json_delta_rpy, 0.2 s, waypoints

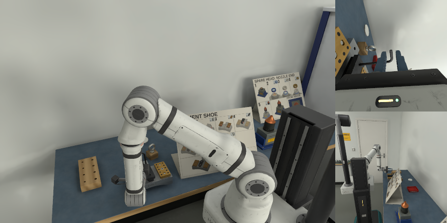R 276 -429 151, -44 -90 3, 8 0 100, 22. Base. Camera 543 343 806, -41 -78 -47, -88 47 0

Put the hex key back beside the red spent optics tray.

{"arm": {"position": {"x": 0.1, "y": 0.2, "z": 0.3}, "grip": 0.00}, "base": {"forward": -0.1, "left": 0.1, "turn_left": 0.0}}
